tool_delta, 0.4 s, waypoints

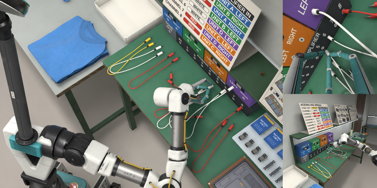R 139 1798 945, 62 64 44, -52 77 -38, 13, tips 0 -24 199, 8 1 197, -6 -1 197. Base. Camera 1829, -8 89 46, 100 9 0

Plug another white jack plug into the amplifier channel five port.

R500500500500500500503i484498494m516499494 B500500500
